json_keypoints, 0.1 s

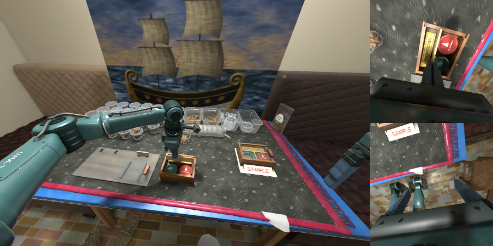R 327 -336 236, 0 0 -100, 0 -100 0, 110. L 487 112 82, 0 1 -100, -100 0 0, 3. Base. Camera 117 13 496, 82 13 -55, 15 -99 0
{"right": {"points": [327.1, -336.3, 355.8, 327.1, -271.3, 235.8, 327.1, -401.3, 235.8]}, "left": {"points": [487.2, 111.0, 202.3, 475.9, 111.6, 82.3, 498.6, 111.7, 82.3]}, "base": [0.0, 0.0, 0.000]}

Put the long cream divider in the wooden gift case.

{"left": {"points": [486.9, 112.4, 197.9, 476.8, 113.1, 77.9, 497.1, 113.1, 77.9]}, "base": [-0.1, 0.0, 0.000]}
